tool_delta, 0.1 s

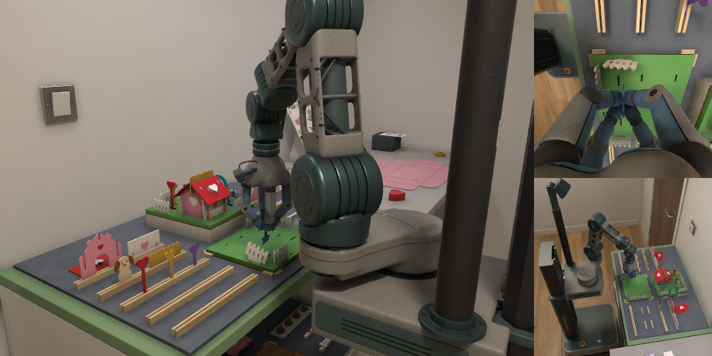R -2 371 938, 0 100 1, -19 -1 98, 3, tips 0 -10 156, 12 0 156, 0 12 156, -10 0 157. Base. Camera 470, 0 27 96, 100 0 0

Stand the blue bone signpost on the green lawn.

R503494516501500500497t500513492i483500491m499481489r519500488 B500500500
